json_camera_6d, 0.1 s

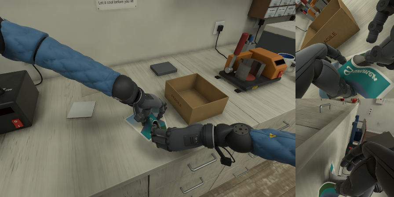R 54 115 509, -44 -12 89, -88 24 -41, 38, tips 17 21 123, 26 74 124, 6 75 124, -15 76 121. L 13 79 596, -6 70 71, -83 36 -43, 68, tips 18 -14 125, 26 -77 125, 6 -121 122, -19 -118 117. Camera 457, 0 -77 -63
{"right": {"position": [0.054, 0.115, 0.509], "rotation": [0.162, 0.965, 0.208, -0.881, 0.236, -0.409], "gripper": 0.038, "thumb": [0.017, 0.021, 0.123], "index": [0.026, 0.074, 0.124], "middle": [0.006, 0.075, 0.124], "ring": [-0.015, 0.076, 0.121]}, "left": {"position": [0.013, 0.079, 0.596], "rotation": [0.557, 0.612, -0.561, -0.828, 0.363, -0.427], "gripper": 0.068, "thumb": [0.018, -0.014, 0.125], "index": [0.026, -0.077, 0.125], "middle": [0.006, -0.121, 0.122], "ring": [-0.019, -0.118, 0.117]}}

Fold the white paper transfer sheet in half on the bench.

{"right": {"position": [0.043, 0.103, 0.532], "rotation": [0.158, 0.964, 0.215, -0.877, 0.237, -0.417], "gripper": 0.040, "thumb": [0.017, 0.018, 0.124], "index": [0.026, 0.075, 0.124], "middle": [0.006, 0.075, 0.124], "ring": [-0.016, 0.076, 0.121]}, "left": {"position": [0.012, 0.082, 0.600], "rotation": [0.557, 0.612, -0.561, -0.829, 0.368, -0.421], "gripper": 0.064, "thumb": [0.025, -0.018, 0.121], "index": [0.026, -0.078, 0.125], "middle": [0.006, -0.121, 0.122], "ring": [-0.019, -0.118, 0.117]}}
